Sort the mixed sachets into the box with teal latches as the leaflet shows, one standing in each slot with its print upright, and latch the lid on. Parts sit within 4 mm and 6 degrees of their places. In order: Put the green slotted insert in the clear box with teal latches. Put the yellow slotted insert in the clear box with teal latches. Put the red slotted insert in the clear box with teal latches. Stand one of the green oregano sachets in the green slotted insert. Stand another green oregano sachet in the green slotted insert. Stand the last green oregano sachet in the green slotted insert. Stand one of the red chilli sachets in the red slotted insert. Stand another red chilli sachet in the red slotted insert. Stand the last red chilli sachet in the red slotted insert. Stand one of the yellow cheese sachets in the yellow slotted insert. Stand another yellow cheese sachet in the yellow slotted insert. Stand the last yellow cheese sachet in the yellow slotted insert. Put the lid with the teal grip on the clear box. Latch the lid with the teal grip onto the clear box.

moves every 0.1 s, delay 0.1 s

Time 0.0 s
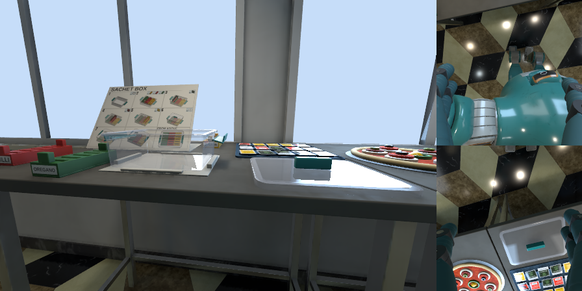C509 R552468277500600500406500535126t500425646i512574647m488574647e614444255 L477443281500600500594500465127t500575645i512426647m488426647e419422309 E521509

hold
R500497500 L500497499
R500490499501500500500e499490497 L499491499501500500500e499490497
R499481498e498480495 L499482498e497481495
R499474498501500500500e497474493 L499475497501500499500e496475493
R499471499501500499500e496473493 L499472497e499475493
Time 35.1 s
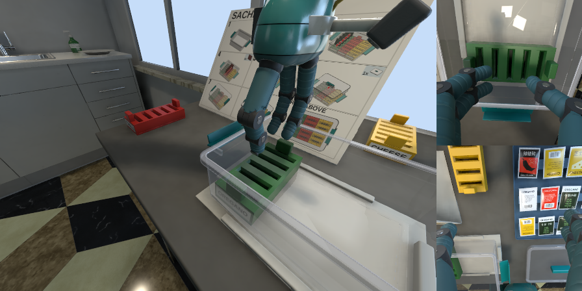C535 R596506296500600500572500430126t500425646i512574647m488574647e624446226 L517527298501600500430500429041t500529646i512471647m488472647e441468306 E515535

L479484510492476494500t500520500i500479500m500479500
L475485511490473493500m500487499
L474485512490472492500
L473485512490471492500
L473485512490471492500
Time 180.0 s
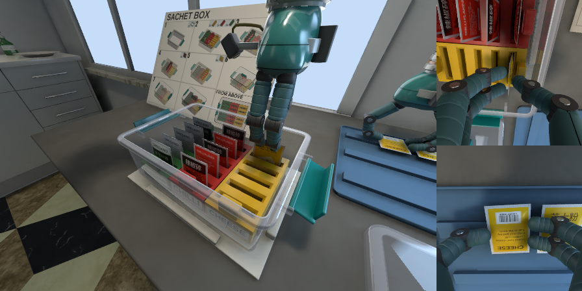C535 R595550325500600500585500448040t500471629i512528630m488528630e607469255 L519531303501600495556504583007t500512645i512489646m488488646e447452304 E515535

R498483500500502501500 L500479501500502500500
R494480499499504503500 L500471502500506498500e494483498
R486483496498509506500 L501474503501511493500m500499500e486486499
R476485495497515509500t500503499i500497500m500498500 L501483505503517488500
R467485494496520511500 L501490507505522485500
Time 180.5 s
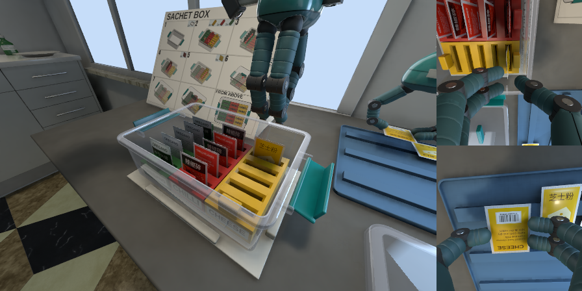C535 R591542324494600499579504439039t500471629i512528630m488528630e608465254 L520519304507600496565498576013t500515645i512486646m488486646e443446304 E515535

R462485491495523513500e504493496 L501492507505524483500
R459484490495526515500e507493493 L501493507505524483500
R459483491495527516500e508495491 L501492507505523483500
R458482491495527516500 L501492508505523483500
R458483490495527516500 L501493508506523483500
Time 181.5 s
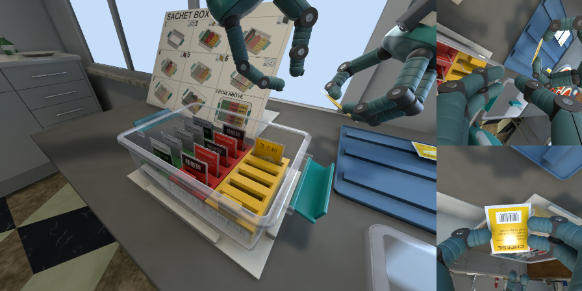C535 R546524314445582514491510401038t500472629i512527631m488527630e616460244 L522510312559579484580440498013t500515645i512486646m488486646e416461303 E515535

R469488492496519512500 L501495506505518487500
R476491494497514509500 L501496505504514490500
R485494496498510506500 L501497503502510493500
R492496498499506504500 L501499501501506496500
hold
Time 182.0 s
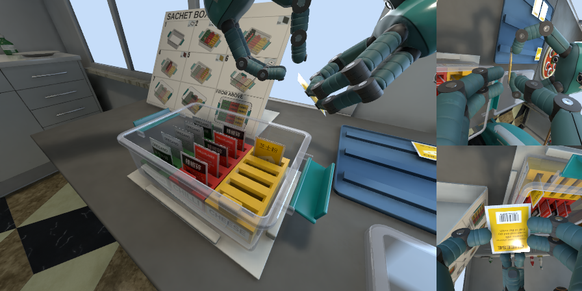C535 R533518311438574526462501408038t500472629i512527631m488527630e618457241 L523508314567569472564427474013t500515645i512486646m488486646e415471302 E515535

hold
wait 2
L504503498
L507506497501500500500
L508507496
L506506497501500500500
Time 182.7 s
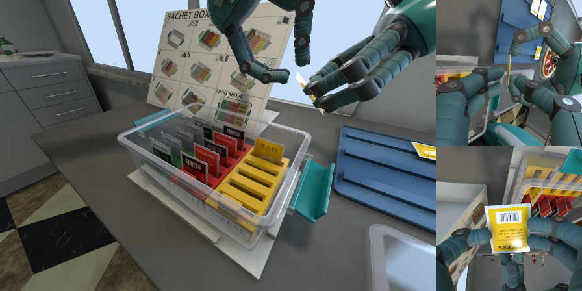C535 R532518311437573527461500408038t500472629i512527631m488527630e618457241 L524509314567569472563427473013t500515645i512486646m488486646e416472303 E515535

L504505498
L503503499t500496500i500504500m500504500
L502502500t500495500m500505500
Lt500495500i500505500
Lt500495500i500505500m500505500
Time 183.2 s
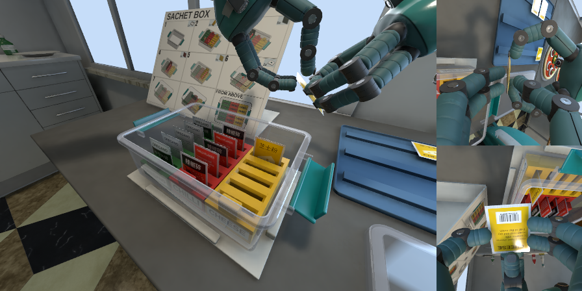C535 R532518311437573527461500408038t500472629i512527631m488527630e618457241 L527511313567569472563427472007t500512645i512488646m488488647e417473303 E515535

Lt500495500i500505500m500505500
Lt500496500i500505500m500505500
Lt500498499i500501499m500502499
Lt500495497i500504498m500504498
Lt500491495i500506496m500506496
Lm500507497
Lt500491496i500507497m500507497
R500500500
Rt500503499m500497499 L500499500
R500499500t500501500i500499500m500499500
Rt500497501i500503501m500503501 L500499500
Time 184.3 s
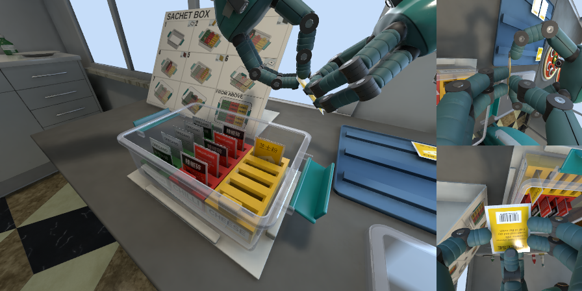C535 R532518311437573527461500408038t500472629i512527631m488527630e618457241 L527511313567569472563427472000t500507645i512492646m488492646e417473303 E515535

R500499500t500494502i500506502m500506502
Rt500494502i500507502m500506502
hold
Ri500502500
L499499500
R500499500
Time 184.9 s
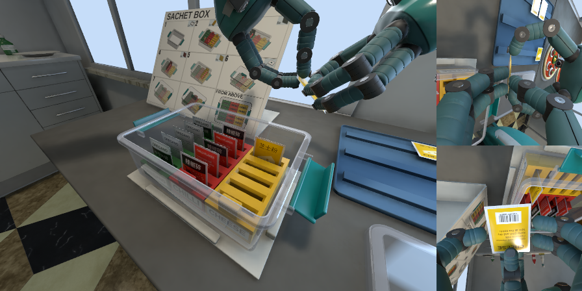C535 R532517311437573527461500408050t500466631i512533633m488533632e618457241 L527511313567569472563427472000t500507645i512492646m488492646e417473303 E515535

L500499500
R501498499
R506493497 L500500499500498502500
R512488496499501500500t500501499 L498500497499495504500
R519492497497507499500t500503499i500498500m500498500 L497499495498490507500
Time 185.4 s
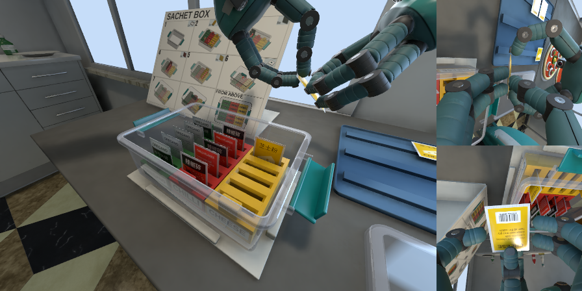C535 R533517310437573527461500408050t500466631i512533632m488533632e619456240 L527510313567569473563428473000t500507645i512492646m488492646e417473303 E515535

R524500499494513498500t500501498i500498498m500498498 L496499493497485510500
R530508501490519497500t500501500i500498500m500499500e503485489 L495499491496480514500
R535514502488523497500t500503499i500497499m500498499e502485491 L494499490495476517500
R538515504487526496500t500505498i500496499m500496499 L494498489494474519500
R539517504486527496500t500504499 L493501488494473520500
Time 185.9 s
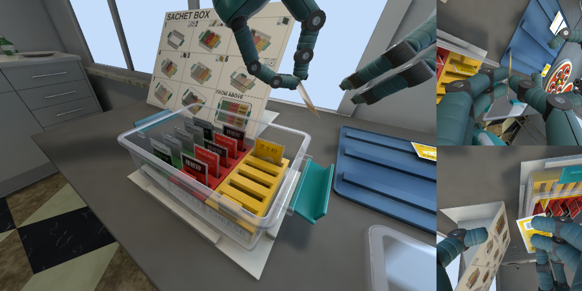C535 R547517310448579532438491422046t500468630i512531632m488531632e621450234 L524510309557581488582443500000t500507645i512492646m488492646e417460303 E515535

R539514504487527496500t500497500i500502499m500501499 L494498488494472520500e524466499
R539516503487527496500i500503500m500503500 L493499489494471520500e528469499
R539515504487527495500 L493499489494472520500e530474498
R539516505486527496500 L494501489494472520500
R539513507487527496500 L495498490494473519500
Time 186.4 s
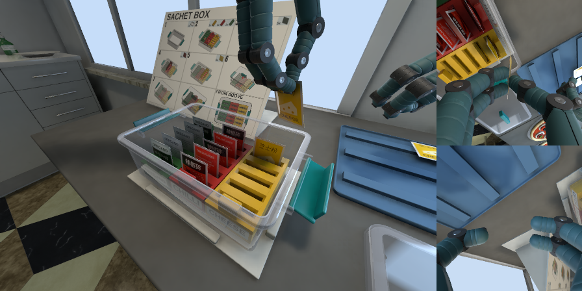C535 R569526312471590531408482466046t500468629i512531630m488531631e621446234 L520511303527596499584477549000t500507645i512492646m488492646e430444303 E515535

R539517504486527496500 L494501490494475518500
R538516504487527495500 L495504492496479515500
R538515505487527495500 L496508494497484511500
R538515506487527496500 L498516497498491506500
R536514506488525496500 L499523499499497503500
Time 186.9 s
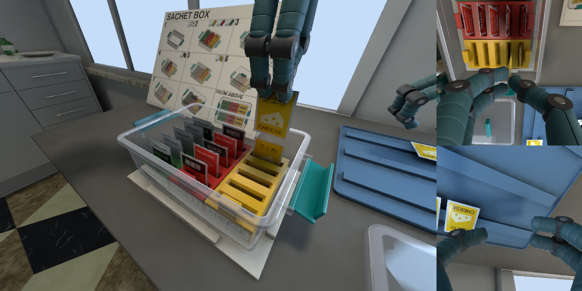C535 R591535315491598518403487519047t500467629i512531631m488531631e617447239 L516512299499600496559504580000t500507645i512492646m488492646e443439302 E515535

R531512504489521496500 L500523500
R524510503492517497500 L500518500500500500500
R516507502495512498500 L500511500
R511505501496508499500
hold
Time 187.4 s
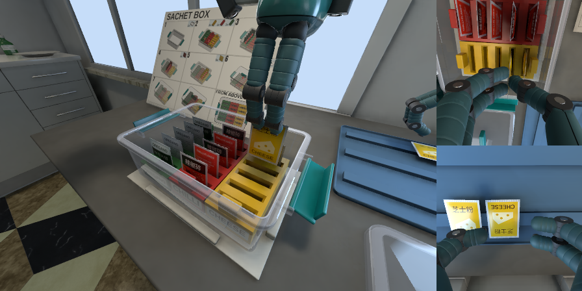C535 R606541317499600502415498553047t500467629i512531631m488531631e612452247 L516522298496600495557506582000t500507645i512492646m488492646e446444303 E515535

hold
hold
hold
R501507500 L499505501
R501515500 L499511501499499500500
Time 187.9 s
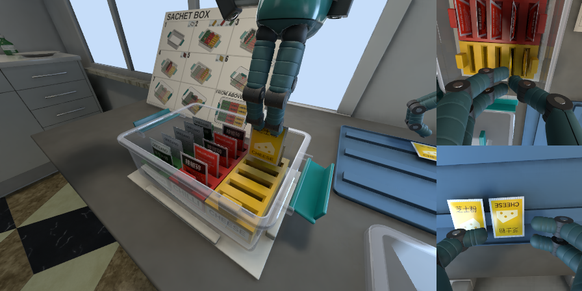C535 R607541317500600500417500556047t500467629i512531631m488531631e612453248 L516522298497600495557506582000t500507645i512492646m488492646e446445303 E515535

R501518500 L500513501
R501515501 L500512501
R501512501 L500512499
R500511500 L499512498
R500507500 L499511499
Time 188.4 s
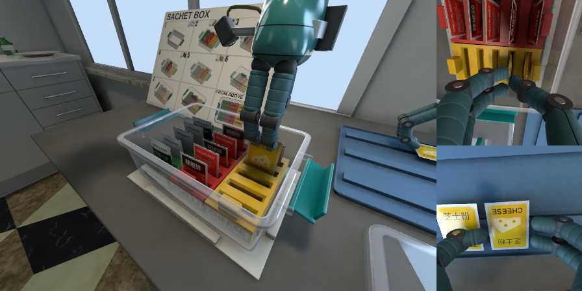C535 R607549317500600500417500556047t500467629i512531631m488531631e611458250 L516528299497600494556507582000t500507645i512492646m488492646e446448304 E515535

R500503500t500503500i500496500m500496500 L500510499t500494497i500505498m500506497
Rt500504500i500495500m500495500 L500506500t500498499i500502499m500502499
Rt500507500i500495500m500495500 L500502500t500501500i500499500m500499500
Rt500503500i500495500m500498500 Lt500502500i500498500m500498500
Rt500502500i500499500 Lt500503500i500497500m500497500
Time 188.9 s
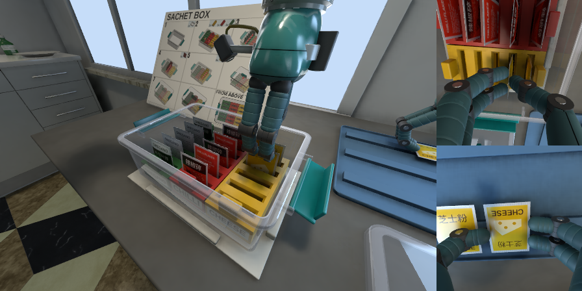C535 R607550317500600500417500556041t500470629i512528630m488528630e611459250 L516532298497600494556507582000t500508645i512491646m488491646e447450304 E515535

Rt500503499i500498499m500497499 Li500497500m500497500
Lt500503500i500499500m500498500
Li500499500
R500501499 L500498501t500504500i500497500m500497500
R500494499 L500491501
R499486500500499500500 L500482500m500498500
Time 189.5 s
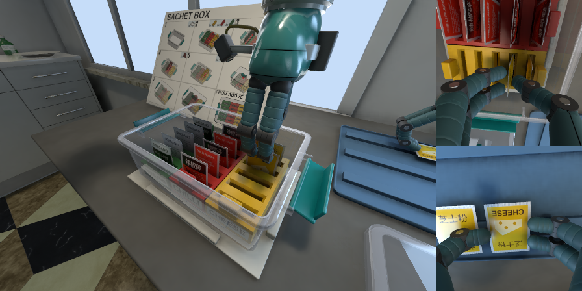C535 R607550317500600500417500556039t500471629i512527630m488528630e611459250 L515532298497600494556507582008t500513645i512488646m488488646e446450304 E515535

R495481500502496500500 L501472501501503497500
R488482498504492501500 L501468503502508494500
R478485498506487502500 L502476506503514490500
R470487498509481503500e507484488 L503487508504520486500
R463487497511476503500e508485485 L503492510504523484500e471503501
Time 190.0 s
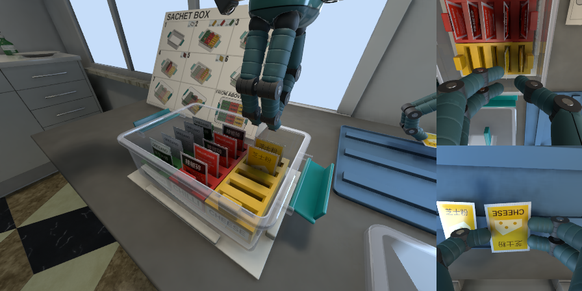C535 R602542317498600506411496546039t500471629i512528630m488528630e613453246 L516519300505600497565499576012t500515645i512486646m488486647e440444303 E515535

R458485496513473504500 L503492510505524483500
R456484495514472505500 L504492510505524482500
R456486494514472505500 L504494511505524483500
R457486495514471504500 L504493512505524483500
R457485496514471504500 L503492512505524483500
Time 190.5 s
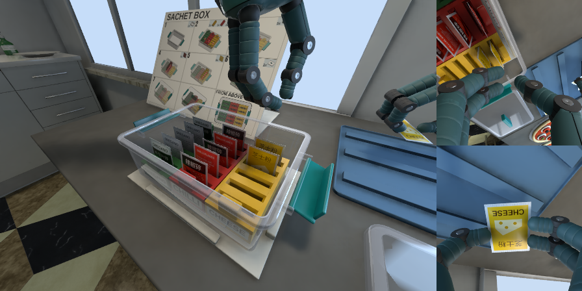C535 R580534315484595525401484496039t500471629i512528630m488528630e618447238 L519515305534594497587470540012t500515645i512486646m488486647e425449303 E515535

R457486496514471505500 L503492511505524482500
R457486497514472505500 L504492511505523482500
R457486497513472505500 L504493512505523483500
R457485497513472504500e499506504 L504494511505523484500
R459486497514472504500e498508506 L503495510504520486500
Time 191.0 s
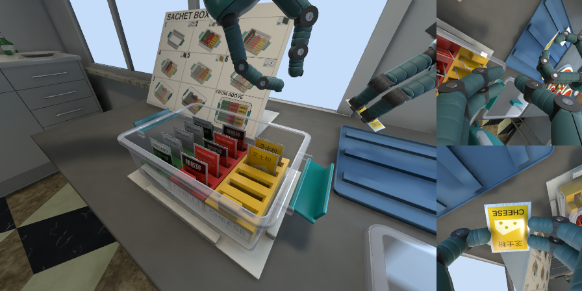C535 R556526313460585534419485443039t500471629i512528630m488528630e620450236 L521510311558580485580441498012t500515645i512486646m488486647e414461302 E515535

R461486497514473504500 L503496508503517488500
R466489497511477504500 L503497505502512491500
R471491498509481503500 L502498503502508494500
R479494499506486502500
R487496499504491502500
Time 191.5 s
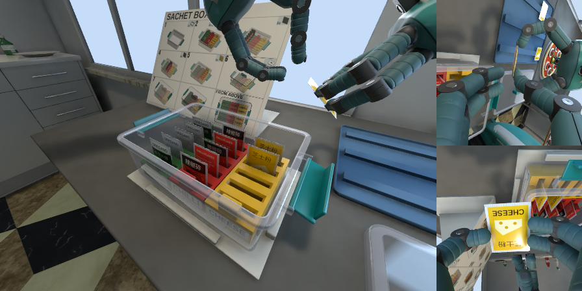C535 R536519311441575529454497411039t500471629i512528630m488528630e618455240 L523508314567569472564427474012t500515645i512486646m488486647e414471302 E515535

R494499500 L500500500
R498500500501499501500
R500500500
hold
hold
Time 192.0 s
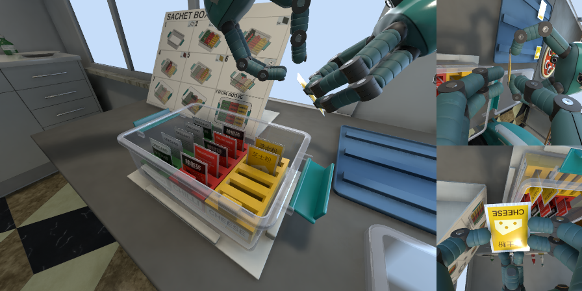C535 R532518311437573527461500408039t500471629i512528630m488528630e618457241 L523508314567568472563427474012t500515645i512486646m488486647e415471302 E515535

L504504499
L507508497501501500500
L508509496
L507506497
L505505498
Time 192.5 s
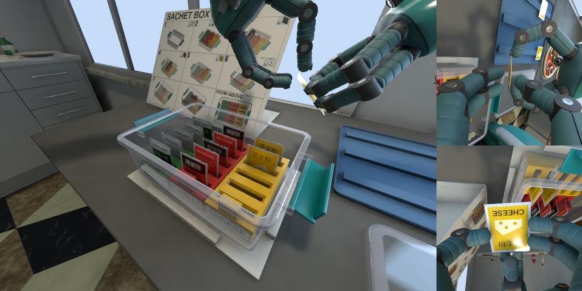C535 R532518311437573527461500408039t500471629i512528630m488528630e618457241 L526510313567569472563427472012t500515645i512486646m488486647e416472303 E515535

L503503499t500496500i500504500m500504500
L501502499i500505500m500505500
L501501500t500496500m500505500
Lt500496500i500505500m500505500
Lt500496500i500505500m500505500
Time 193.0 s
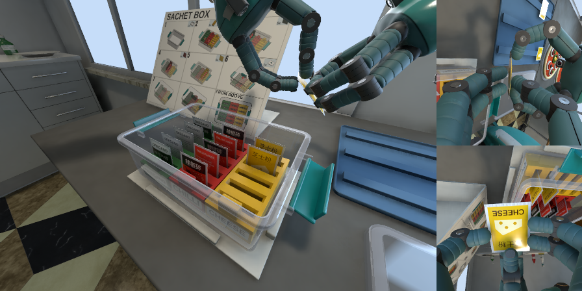C535 R532518311437573527461500408039t500471629i512528630m488528630e618457241 L527512313567569472563427472004t500511645i512490646m488490647e418473303 E515535

Lt500500501i500505500m500505500
Lt500498499i500501499m500501499
Lt500494497i500503498m500503498
Ri500498500 L500499499t500491495i500505497m500505497
R500499500t500501500i500499500m500499500 Lm500506497
Rt500497501i500503501m500503501 L500499500t500492496i500506497m500507497
Rt500495502i500505502m500505502 L500499500t500492497
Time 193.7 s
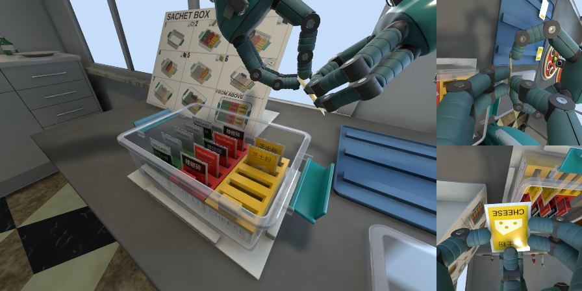C535 R532517311437573527461500408039t500471629i512528630m488528630e618457241 L527511313567569472563427472000t500508645i512493646m488493646e418473303 E515535

R500500500t500494502i500506502m500506502
Li500505498
Rm500502500
hold
R500499500 L500499500
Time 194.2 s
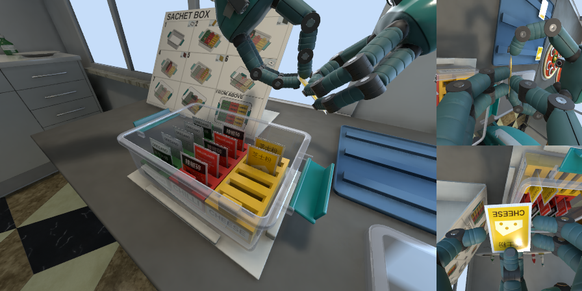C535 R532517311437573527461500408051t500466631i512533632m488533632e618457241 L527511313567569472563427472000t500508645i512493646m488493646e418473303 E515535

hold
R501498500 L500499500
R505494498 L499499499500497501500
R511490496500499499500t500502499i500499500m500499500 L498499497499494503500
R521492496501495496500t500503499i500498500m500497500 L496500494498490507500
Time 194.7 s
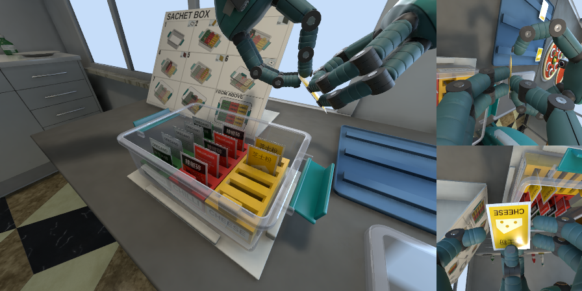C535 R533516310437573527461500408051t500465631i512534632m488534632e618456240 L527511313567569473564428473000t500508645i512493646m488493646e417472303 E515535

R529500497502490493500t500501499i500499500m500499500 L495500491497486511500
R538508499502484491500t500502500i500498500m500498500 L493500488496480515500
R545513500503480488500t500503499i500497499m500497499 L491499486495476517500
R550516500504477486500t500505499i500496499m500496499 L490498485494474519500e509461499
R552517500504476485500 L490498485494472520500
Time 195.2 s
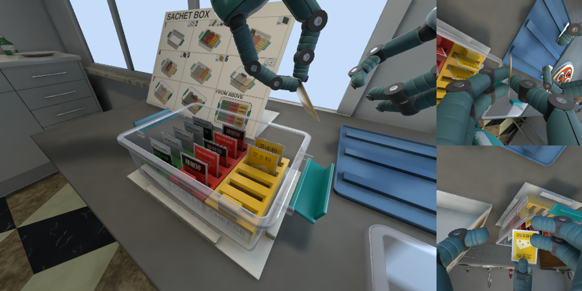C535 R550517309443580516483508402046t500469630i512531632m488531632e621457236 L523511308557581487582443500000t500508645i512493646m488493646e416459303 E515535

R553518501504476485500t500497500i500501499m500502499 L491499484494472520500
R554519501504475484500 L491500484494472520500
R554519500504475484500e497500505 L490500485494472520500
R555519500504475484500m500501500e498499503 L490499485494472520500
R554518499504476485500i500501500 L491499485494473519500
